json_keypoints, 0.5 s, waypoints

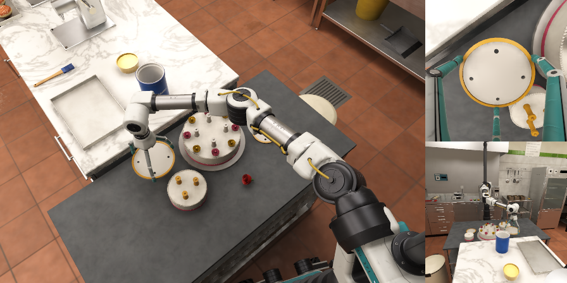R 494 -655 73, -1 1 -100, -79 62 1, 171, tips 0 -90 199, 82 47 199, -79 47 200. Base. Camera 398 22 1258, -12 -50 -86, -96 28 -3
{"arm": {"points": [494.6, -656.0, 193.3, 569.0, -714.1, 72.3, 418.7, -595.7, 74.2], "thumb": [0.0, -90.1, 199.0], "index": [81.6, 47.2, 199.2], "middle": [-78.9, 47.3, 199.6]}, "base": [0.0, 0.0, 0.000]}

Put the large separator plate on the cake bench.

{"arm": {"points": [509.1, -652.7, 129.0, 578.4, -707.2, 9.1, 439.9, -598.1, 9.0], "thumb": [0.0, -77.4, 201.9], "index": [64.0, 36.4, 204.3], "middle": [-62.9, 36.3, 204.6]}, "base": [0.2, -0.1, 0.000]}
